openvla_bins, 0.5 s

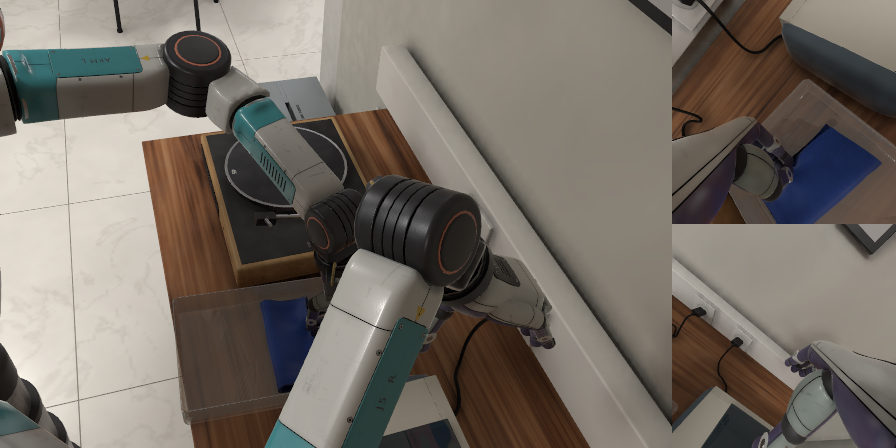R 142 107 649, -7 69 72, 95 -17 26, 93, tips 15 -10 122, 21 103 119, 4 105 123, -13 105 119, -28 101 98. L -35 159 997, -63 59 51, -76 -37 -53, 0, tips 16 -45 119, 21 -58 122, 4 -56 122, -12 -54 120, -28 -56 107. Camera 865, 7 -69 -72

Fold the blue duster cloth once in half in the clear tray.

128 128 128 128 128 128 255 128 128 128 128 128 128 128 128 128 128 128 128 128 128 128 131 127 129 128 128 128 33 125 149 136 128 115 132 128 119 130 128 121 128 128 122 128
